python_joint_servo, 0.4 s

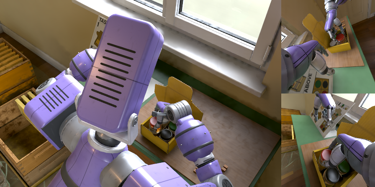R joints 76 13 -62 105 49 -72 30, 420 146 106, -22 18 -96, 65 76 0, 28, tips 15 18 124, 15 77 125, 7 45 62, -10 43 56. L joints 41 57 2 109 88 -86 -39, 440 310 149, 0 0 -100, -51 86 0, 36, tips 15 -12 125, 15 -82 126, 6 -43 74, -10 -40 66. Torso joints 412. Base. Camera -141 -379 1071, 47 51 -72, 74 -67 0
right.servo_j([1.322, 0.223, -1.088, 1.835, 0.855, -1.258, 0.525])
right.gripper.move(0.028)
right.move_thumb(0.015, 0.018, 0.124)
right.move_index(0.015, 0.077, 0.125)
right.move_middle(0.007, 0.045, 0.062)
right.move_ring(-0.010, 0.043, 0.056)
left.servo_j([0.713, 1.001, 0.037, 1.894, 1.527, -1.505, -0.682])
left.gripper.move(0.036)
left.move_thumb(0.015, -0.012, 0.125)
left.move_index(0.015, -0.082, 0.126)
left.move_middle(0.006, -0.043, 0.074)
left.move_ring(-0.010, -0.040, 0.066)
torso.move(0.412)
base.move(0.000, 0.000, 0.000)

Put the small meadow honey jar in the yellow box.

right.servo_j([1.287, 0.230, -1.105, 1.811, 0.830, -1.215, 0.502])
right.gripper.move(0.013)
right.move_thumb(0.016, 0.038, 0.120)
right.move_index(0.017, 0.056, 0.121)
left.gripper.move(0.035)
left.move_middle(0.006, -0.044, 0.074)
